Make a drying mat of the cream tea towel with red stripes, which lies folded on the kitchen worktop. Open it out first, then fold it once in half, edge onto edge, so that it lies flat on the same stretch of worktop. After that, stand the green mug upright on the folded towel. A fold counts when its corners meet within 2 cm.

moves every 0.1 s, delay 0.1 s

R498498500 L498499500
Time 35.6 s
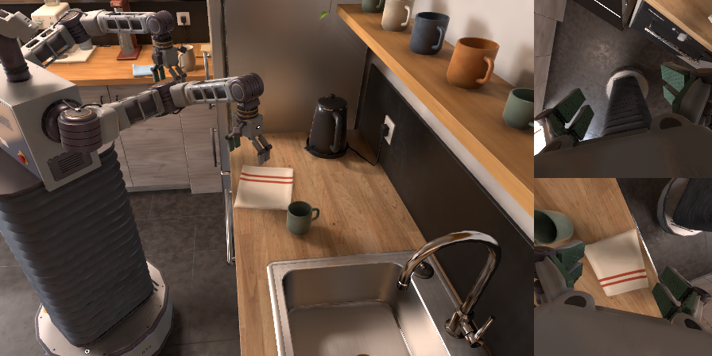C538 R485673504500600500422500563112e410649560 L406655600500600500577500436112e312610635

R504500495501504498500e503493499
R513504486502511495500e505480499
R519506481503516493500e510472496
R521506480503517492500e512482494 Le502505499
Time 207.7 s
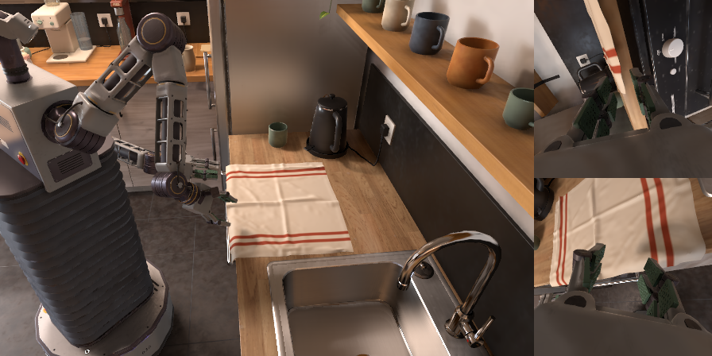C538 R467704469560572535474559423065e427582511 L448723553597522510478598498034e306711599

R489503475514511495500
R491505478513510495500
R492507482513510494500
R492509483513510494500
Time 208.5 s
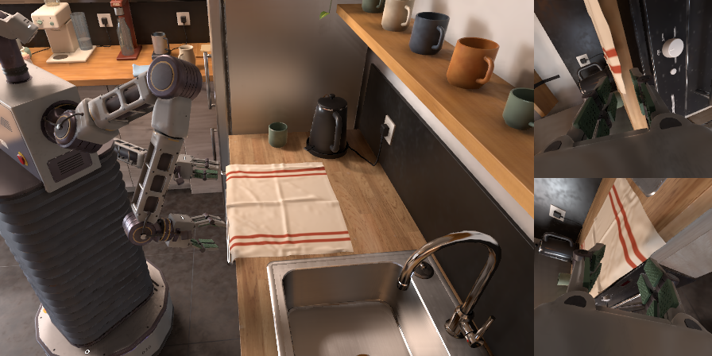C538 R460710451581546536468587461065e441596470 L448723553597522510478598498034e306711600

R496509489509507496500
R496510491508507496500
R497511492508506497500
R498511493508506497500
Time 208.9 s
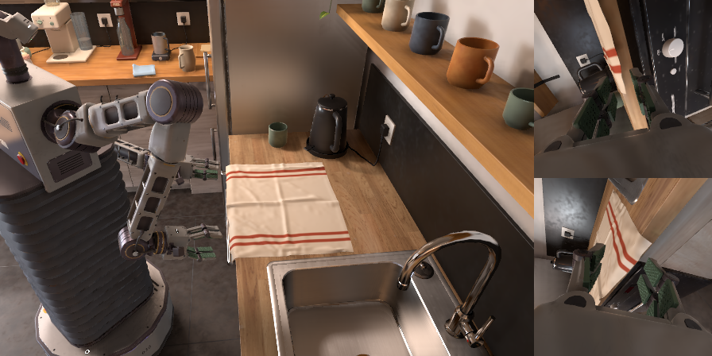C538 R458715447587536533470593477065e442605457 L448723553597522510478598498034e306711600

R499511494507506497500
R499511496506505497500
R499506498504503499500
hold
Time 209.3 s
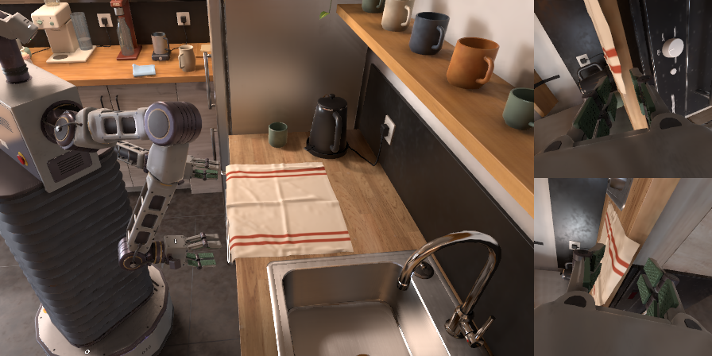C538 R458721444591529529473596490065e442613448 L448723553597522510478598498034e306711600

hold
hold
hold
hold
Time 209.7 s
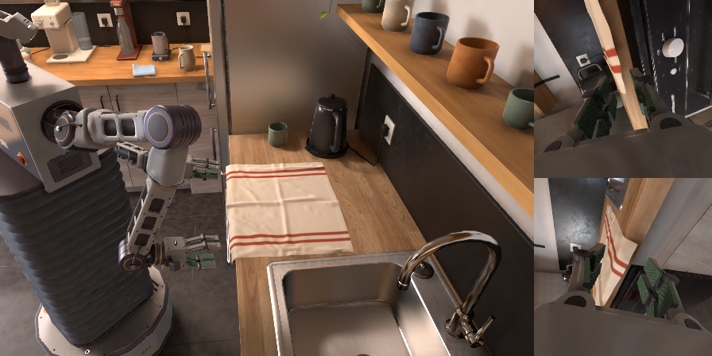C538 R458721444591529529473596492065e442613448 L448723553597522510478598498034e306711600

R499498499 L499498499
hold
hold
hold
R502501500500504497483 L500498501
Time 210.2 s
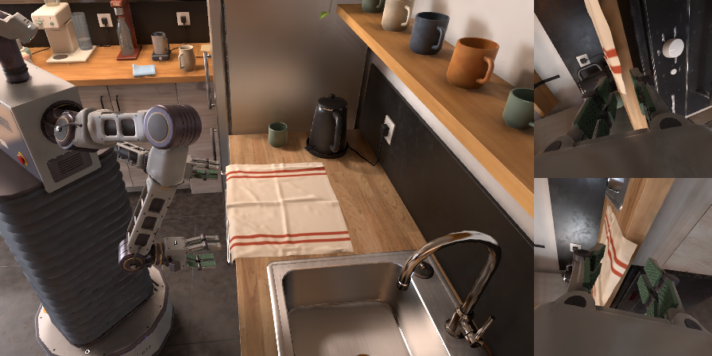C538 R458721444591529529473596492065e442613448 L448723553597522510478598498034e306711599

R506505501501508494500 L502499502
R509508502502509492500 L504499502
R510508502502509492500 L505498502
R514505502501507494500 L506498503
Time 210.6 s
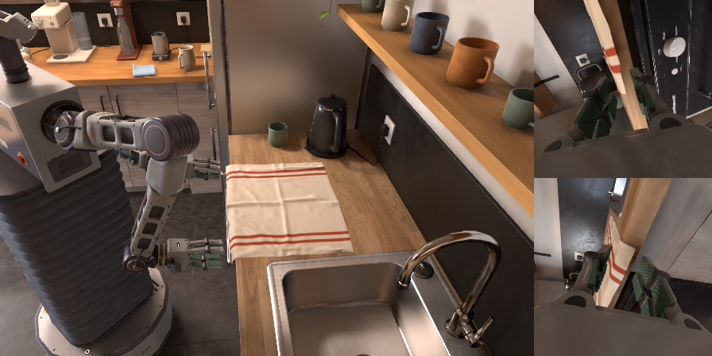C538 R462724444596520519481598496048e441618443 L450723553597522510478598498034e307710599

R516501502500505497500 L507499504
R515498502 L509499504
R512498501 L509498503
R509498501 L509498503
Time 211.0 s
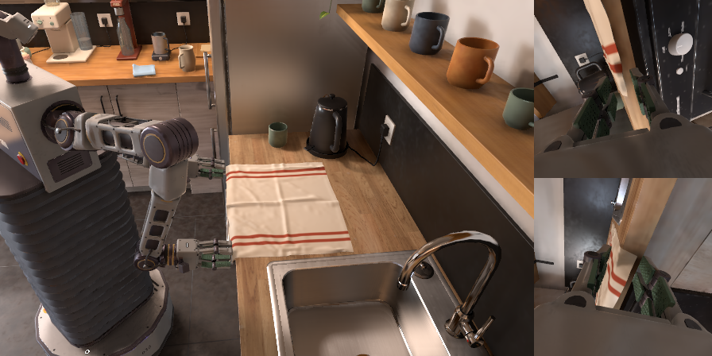C538 R469725445598516513485599497048e440620441 L455723555597522510478598498034e310709598

R506497501 L508498502
R503494500 L507498501
R500491500 L506498501
R497490500 L505498501
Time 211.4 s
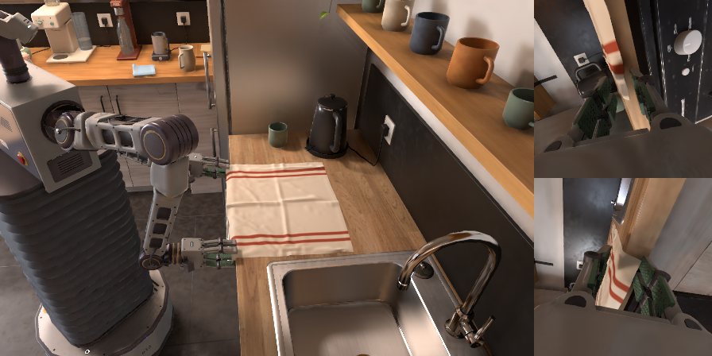C538 R472724445598516513484599497048e440617442 L459723556597522510478598498034e313707597

R494490500 L503498501e507495501
R493489499 Le505496502
R494488499 L499498500
R495488499
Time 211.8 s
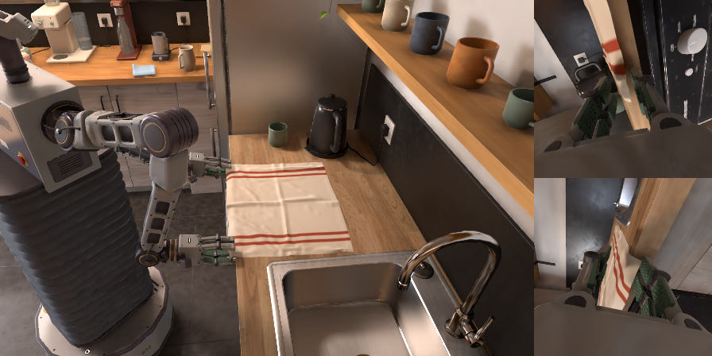C538 R470720445598516513484599497048e440615444 L460723556597522510478598498034e314706597

R497489499
R500492500
R503495501
R505496501
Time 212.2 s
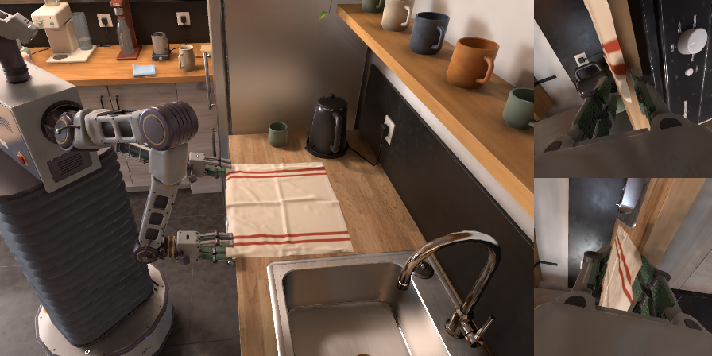C538 R470717445598516513484599497048e440611446 L460723556597522510478598498034e314706597

R505497500
hold
R500498500
hold
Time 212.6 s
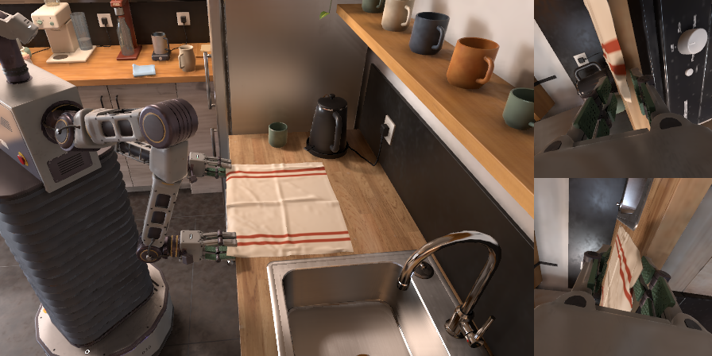C538 R472717445598516513484599497048e440610446 L460723556597522510478598498034e314706597

hold
R498499500500500500460 L499498500500500500466
R498499500500500500460
R498500500500500500460 L500498500
R499501500500500500470
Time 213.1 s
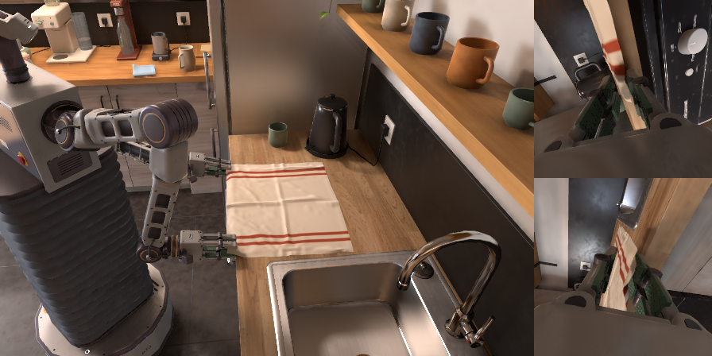C538 R472717445598516513484599497020e440610446 L460723556597522510478598498014e315706597

R499502500 L499498500
R500502500 L498499500
R500502500
R499501500
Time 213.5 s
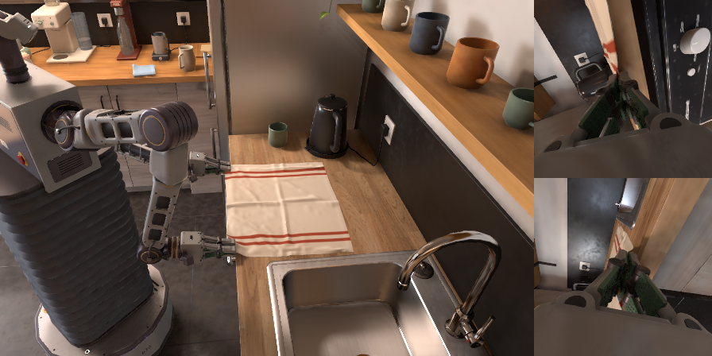C538 R472718446598516513484599497002e440612446 L460722556597521510479598498002e315706597

hold
hold
R498494499 L498493500
R497489499 L498485500
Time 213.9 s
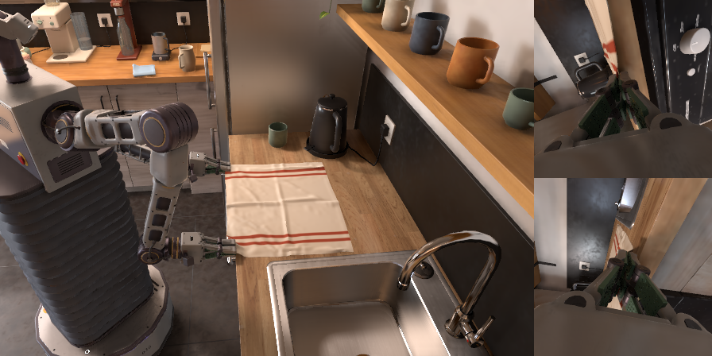C538 R472718445598516513484599497002e440612446 L460722556597522510478598498002e315706598

R497485500 L498480500
R498484500 L497479500
R500481500500499501500 L499478500
R501478500500499503500 L501475500500501501500
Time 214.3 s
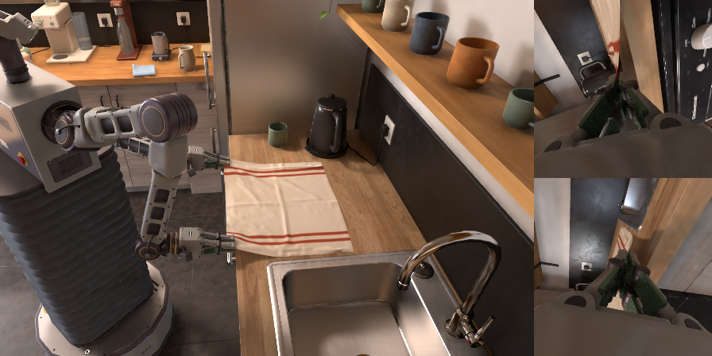C538 R472713445598516513484599497002e440607448 L460714556597522510478598498002e315704600

R502475501499498505500 L502473501500500502500
R504472501498498506500 L503471501499500503500
R505468500498497507500 L504469501499500503500
R505466500499497508500e481459537 L505466502500500503500
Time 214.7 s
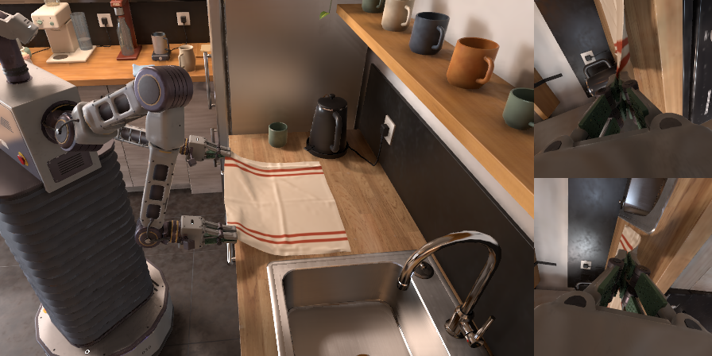C538 R474702446596524516476597495002e437594459 L461703556596525510475597497002e319700603

R505465501498497509500e474458534 L505465502500500503500
R505464501498497508500e471461536 L504464501500500503500
R505462500498497509500e471467542 L504463501500500503500
R505462501498497509500e471473545 L504463502500500503500
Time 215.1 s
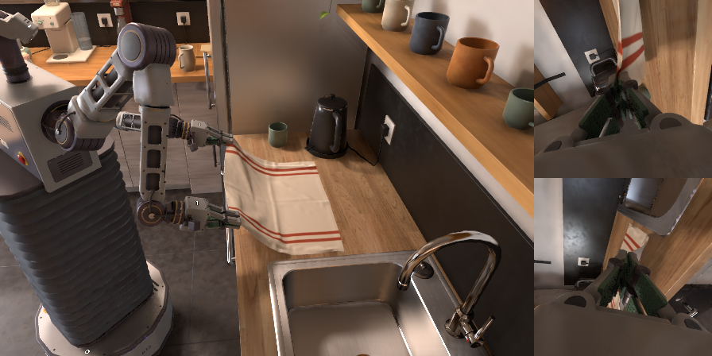C538 R476687446591537520464593491002e426576475 L464689557595530510470595497002e325692605

R504460502498497509500e470477544 L504460503499500503500
R503457503498497508500e467481544 L502457504499500503500
R502453503498497508500e469488547 L501453505500500503500
R500453504498498507500e473495548 L499453505500500503500
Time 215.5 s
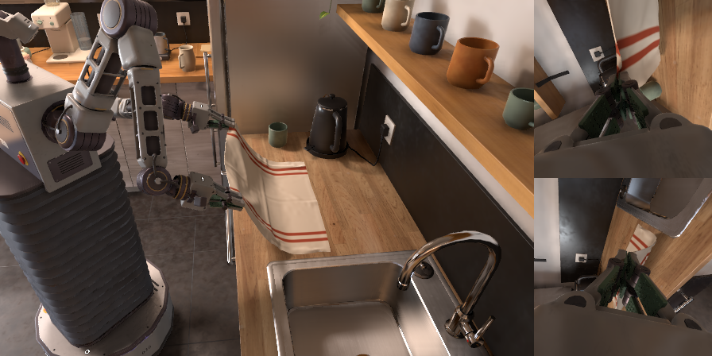C538 R479667447583550523451586486002e409564500 L466669559593535509465594497002e332680607

R499453505499498506500 L498454505
R499456506499498505500 L497456506500500501500
R498458505499498505500 L496457506500500502500
R497461505499499504500 L496460506
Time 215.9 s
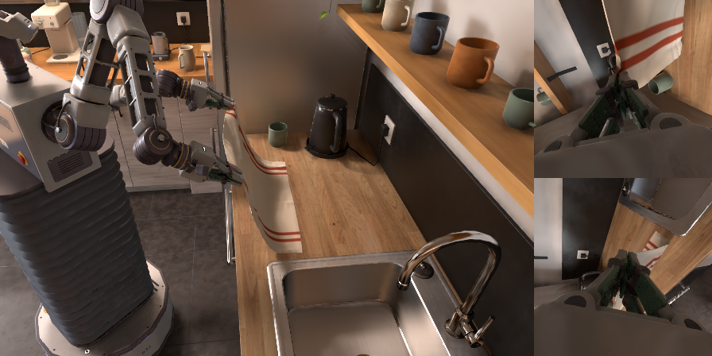C538 R479651450579557523445582483002e400563512 L466653561592537509463593497002e336673608

R495464505499499504500 L495464506500500501500
R494468506 L494468506
R494471506e484500511 L492471506
R493474505 L492474505500499500500
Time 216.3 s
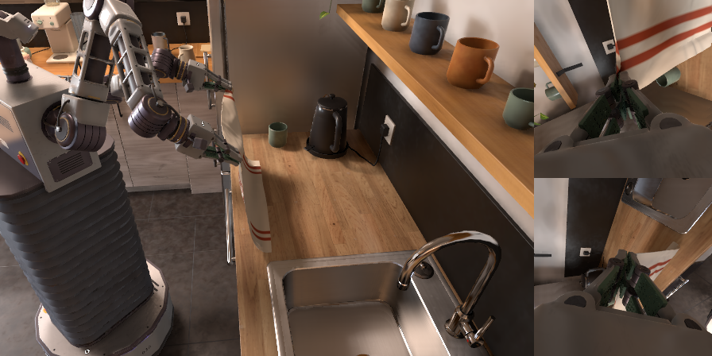C538 R477636452576561523442579482002e392564521 L464638564592539509462592497002e338665609

R492477504 L492477504
R493480503 L493480504
R494483504 L494483504
R495484504 L495484504
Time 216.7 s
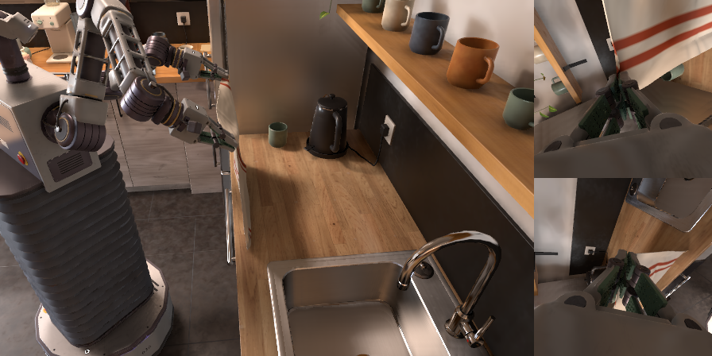C538 R475627454576561524442579482002e385564525 L461629566592539509461592496002e339660611

R495487503 L495486503
R496492501 L496492501
L497497500
hold
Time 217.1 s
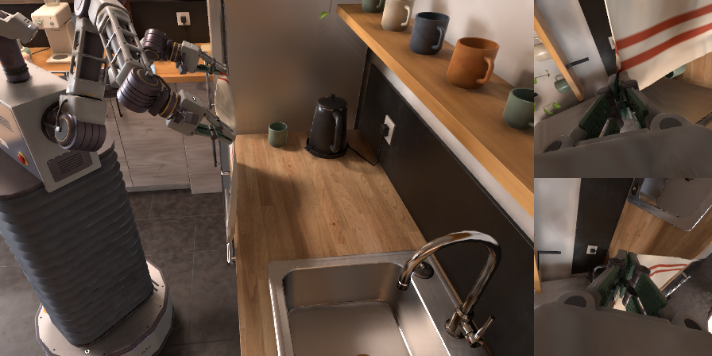C538 R474623456576561524442579482002e383564527 L460625567592539510461592496002e339658611

hold
hold
hold
hold
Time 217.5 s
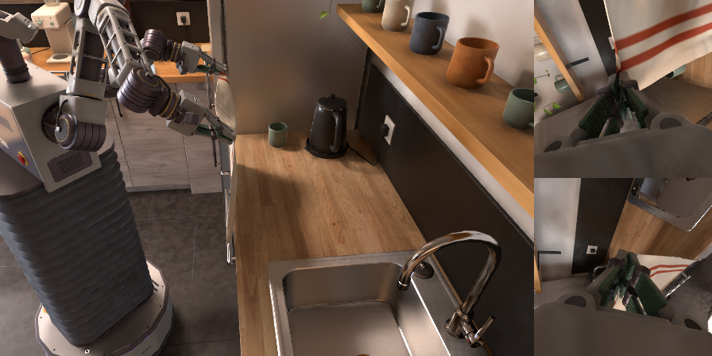C538 R474623455576561524442579482002e383564527 L460625567592539510462592496002e339658611

hold
hold
hold
hold
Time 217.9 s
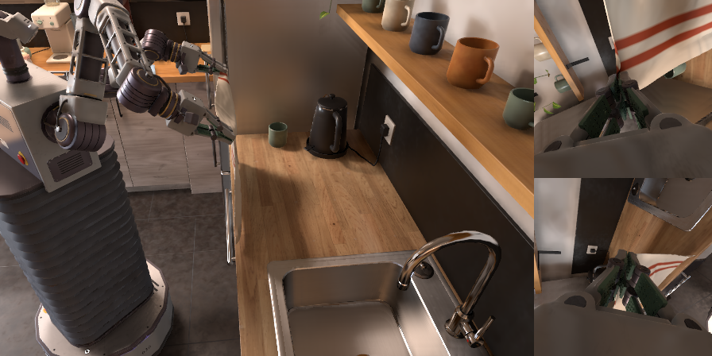C538 R474623455576561524442579482002e383564527 L460625567592539510462592496002e339658611

hold
hold
hold
hold
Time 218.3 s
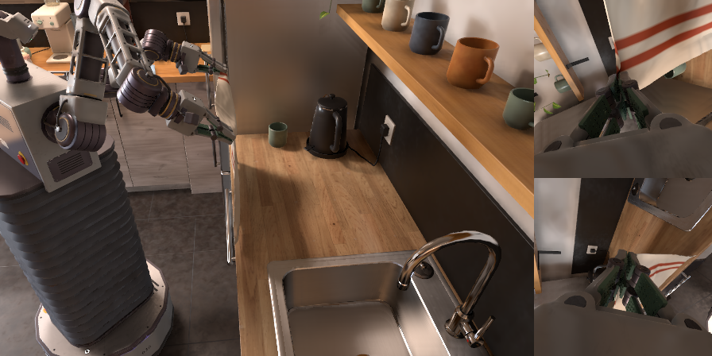C538 R474623455576561524442579482002e383564527 L460625567592539510462592496002e339658611

hold
hold
hold
hold
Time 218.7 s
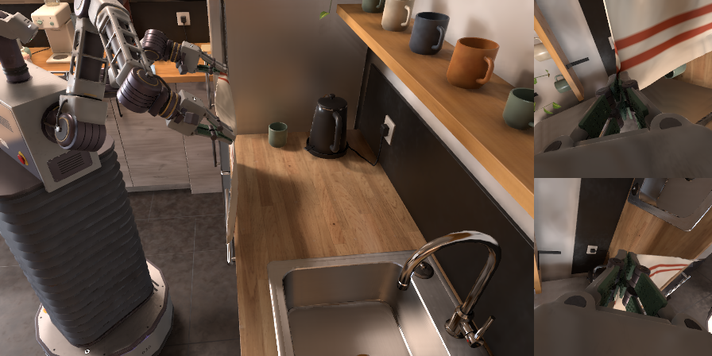C538 R474623455576561524442579482002e383564527 L460625567592539510462592496002e339658611

hold
hold
hold
hold
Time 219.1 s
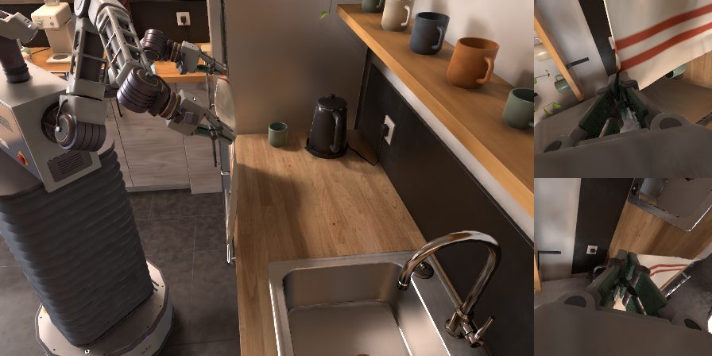C538 R474623455576561524442579482002e383564527 L460625567592539510462592496002e339658611

hold
hold
hold
hold
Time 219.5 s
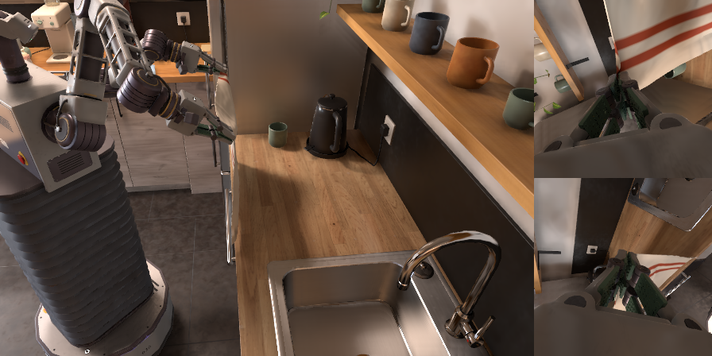C538 R474623455576561524442579482002e383564527 L460625567592539510462592496002e339658611

hold
hold
hold
hold
hold
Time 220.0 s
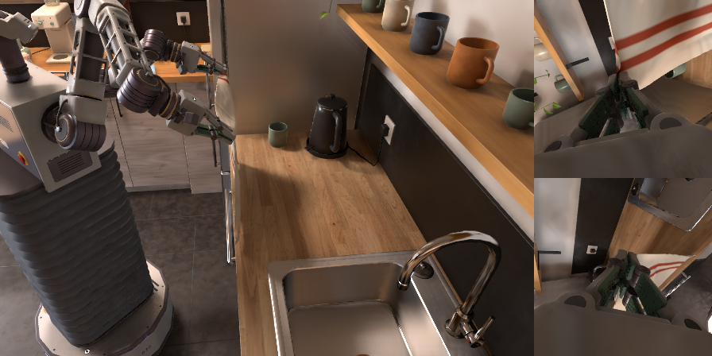C538 R474623455576561524442579482002e383564527 L460625567592539510462592496002e339658611

hold
hold
hold
hold
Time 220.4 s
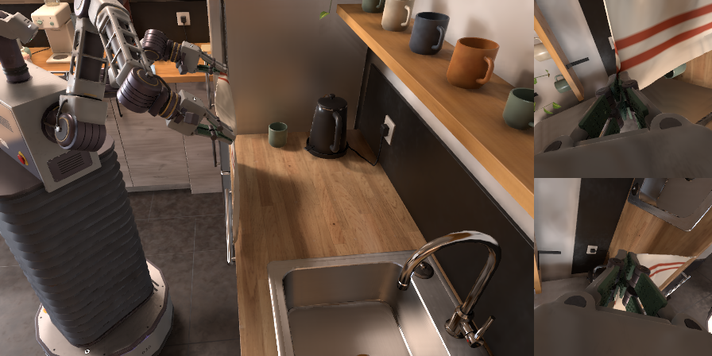C538 R474623455576561524442579482002e383564527 L460625567592539510462592496002e339658611

hold
hold
hold
hold
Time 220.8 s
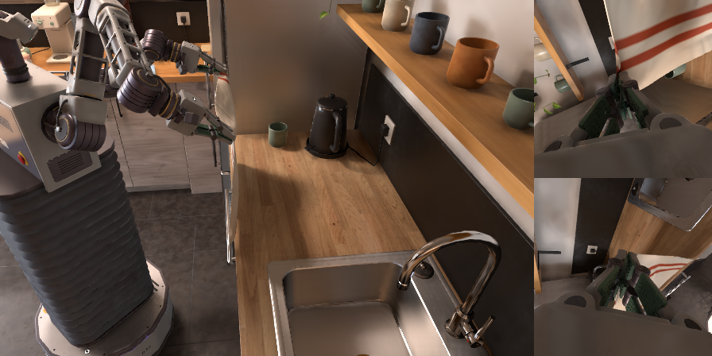C538 R474623455576561524442579482002e383564527 L460625567592539510462592496002e339658611

hold
hold
hold
hold
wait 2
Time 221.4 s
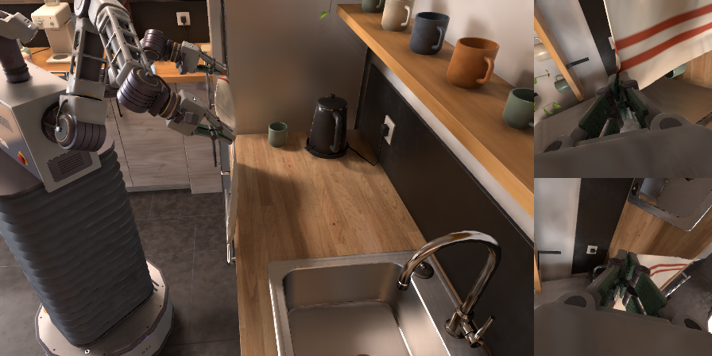C538 R474623455576561524442579482002e383564527 L460625567592539510462592496002e339658611

hold
hold
hold
hold
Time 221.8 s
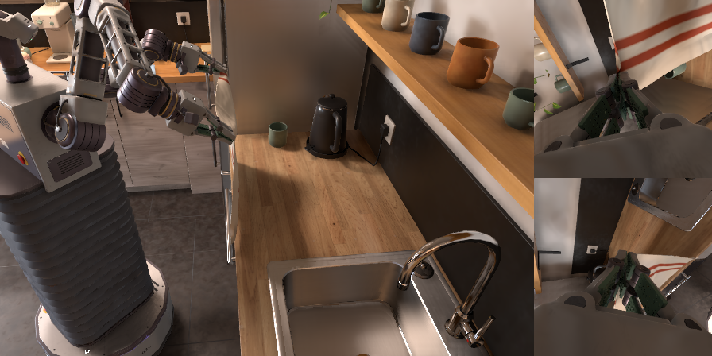C538 R474623455576561524442579482002e383564527 L460625567592539510462592496002e339658611

hold
hold
hold
hold
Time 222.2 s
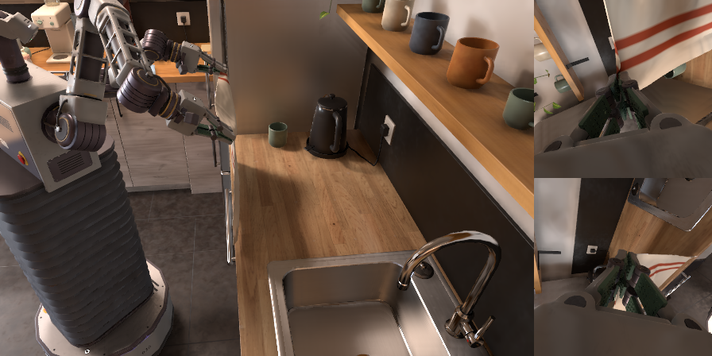C538 R474623455576561524442579482002e383564527 L460625567592539510462592496002e339658611

hold
Le499491505
Le496485511
Le496480512
L498498500e495477513
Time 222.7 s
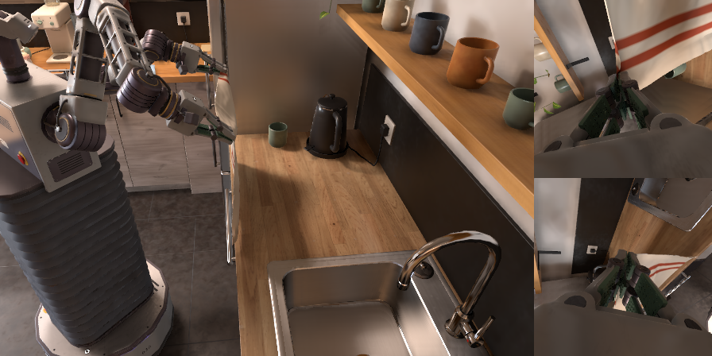C538 R474623455576561524442579482002e383564527 L460626567592538510462592496002e338655614

Le495475512
Le495477510
Le495476509
Re500500500 Le495477508
